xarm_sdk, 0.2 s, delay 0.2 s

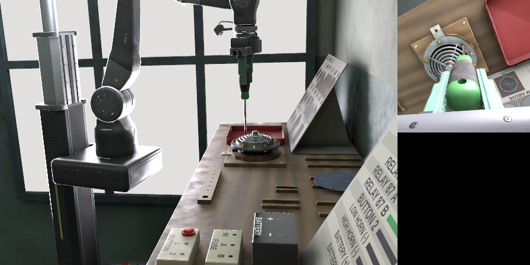R 525 -5 225, 0 0 -100, 12 99 0, 31. Base. Camera 893 -1253 378, -38 90 -23, 92 38 -4
arm.set_servo_cartesian([525.2, -5.4, 225.1, 179.9, 0.1, 173.2])
arm.set_gripper_position(243)
base.move(0.0, 0.0, 0.0)

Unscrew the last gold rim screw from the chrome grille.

arm.set_servo_cartesian([525.0, -5.4, 231.5, 180.0, 0.0, 163.2])
arm.set_gripper_position(165)
base.move(0.1, -0.1, 0.0)
